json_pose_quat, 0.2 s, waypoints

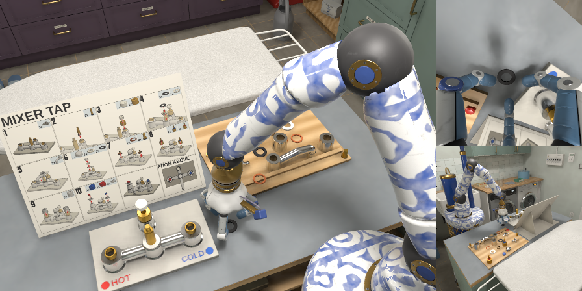R 368 249 29, 0 0 -100, 2 100 0, 47, tips 0 -32 133, 27 16 133, -27 16 133. Base. Camera -121 432 853, 64 -22 -73, -35 -94 -3
{"arm": {"position": [0.368, 0.249, 0.029], "rotation": [0.002, 0.008, 1.000, 0.001], "gripper": 0.047, "thumb": [0.000, -0.032, 0.133], "index": [0.027, 0.016, 0.133], "middle": [-0.027, 0.016, 0.133]}, "base": [0.000, 0.000, 0.000]}

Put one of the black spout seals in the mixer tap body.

{"arm": {"position": [0.369, 0.244, 0.012], "gripper": 0.048, "thumb": [0.000, -0.032, 0.134]}}
